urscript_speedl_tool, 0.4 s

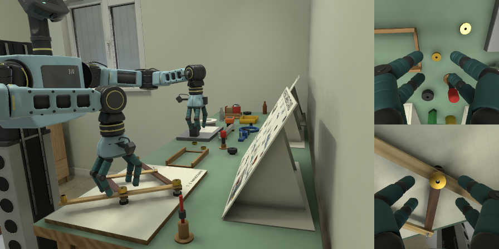R -191 280 650, 1 100 1, -74 1 -68, 58, tips 19 -37 131, 19 37 131, -19 37 131, -19 -37 131. L 31 234 1117, -1 100 0, 42 0 91, 36, tips 19 26 131, 19 -26 131, -19 -26 131, -19 26 131. Base. Camera 326, -1 20 98, 100 5 0

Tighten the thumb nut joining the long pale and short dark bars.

speedl(in_tool([0.000, 0.000, 0.000, 0.01, -0.01, -1.96]), a=5) # right
rq_move(123) # right
set_thumb([0.000, 0.000, 0.000]) # right
set_index([0.000, 0.000, 0.000]) # right
set_middle([0.000, 0.000, 0.000]) # right
set_ring([0.000, 0.000, 0.000]) # right
speedl(in_tool([0.000, 0.000, 0.000, 0.00, 0.00, 0.00]), a=5) # left
rq_move(174) # left
set_thumb([0.000, 0.000, 0.000]) # left
set_index([0.000, 0.000, 0.000]) # left
set_middle([0.000, 0.000, 0.000]) # left
set_ring([0.000, 0.000, 0.000]) # left
set_base([0.000, 0.000, 0.000])
